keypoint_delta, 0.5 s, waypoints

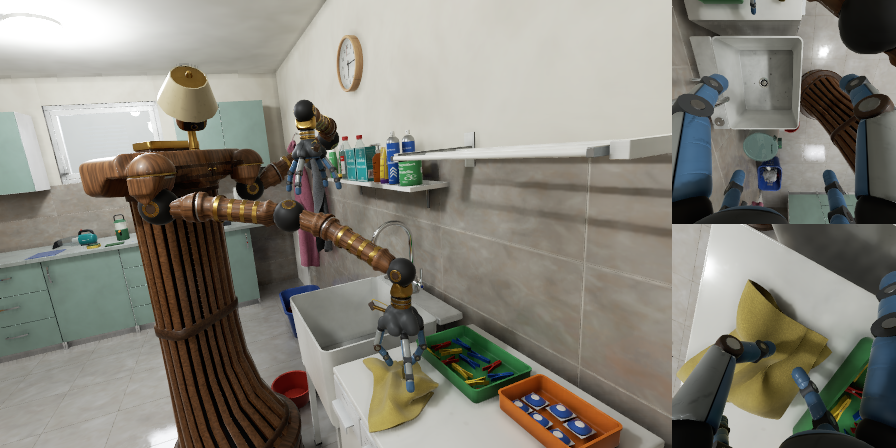R 133 634 931, -7 100 1, 100 7 0, 40, tips 0 -30 179, 146 0 157, 0 30 179, -145 0 158. L -102 121 1335, 0 100 0, -42 0 -91, 195, tips 0 110 179, 110 0 179, 0 -110 179, -110 0 179. Camera 1539, -2 20 98, 100 10 0

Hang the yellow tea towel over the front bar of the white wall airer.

R500525499505500500496499500t500500500i500500500m500500500r500500500 L500500500501500500500500500
